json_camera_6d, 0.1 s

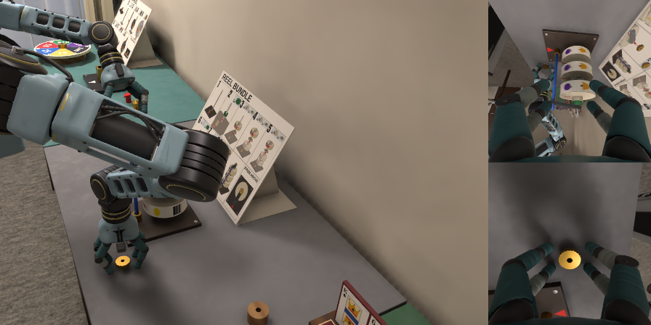R -281 228 1023, -5 85 53, -95 13 -30, 44, tips 19 -30 131, 19 30 131, -19 30 131, -19 -30 131. L -300 -126 1154, 33 94 -9, 84 -25 48, 56, tips 18 36 131, 19 -36 131, -19 -35 131, -19 35 131. Base. Camera 768, 5 -84 -53
{"right": {"position": [-0.281, 0.228, 1.023], "rotation": [0.320, 0.515, -0.795, -0.946, 0.129, -0.297], "gripper": 0.044, "thumb": [0.019, -0.030, 0.131], "index": [0.019, 0.030, 0.131], "middle": [-0.019, 0.030, 0.131], "ring": [-0.019, -0.030, 0.131]}, "left": {"position": [-0.300, -0.126, 1.154], "rotation": [-0.428, 0.231, 0.874, 0.841, -0.251, 0.478], "gripper": 0.056, "thumb": [0.018, 0.036, 0.131], "index": [0.019, -0.036, 0.131], "middle": [-0.019, -0.035, 0.131], "ring": [-0.019, 0.035, 0.131]}, "base": [0.000, 0.000, 0.000]}

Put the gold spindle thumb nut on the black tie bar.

{"right": {"position": [-0.282, 0.228, 1.024], "rotation": [0.320, 0.515, -0.795, -0.946, 0.129, -0.297], "gripper": 0.043, "thumb": [0.019, -0.027, 0.131], "index": [0.019, 0.027, 0.131], "middle": [-0.019, 0.027, 0.131], "ring": [-0.019, -0.027, 0.131]}, "left": {"position": [-0.300, -0.126, 1.154], "rotation": [-0.428, 0.231, 0.874, 0.841, -0.251, 0.478], "gripper": 0.056, "thumb": [0.018, 0.036, 0.131], "index": [0.019, -0.036, 0.131], "middle": [-0.019, -0.036, 0.131], "ring": [-0.019, 0.036, 0.131]}, "base": [0.000, 0.000, 0.000]}
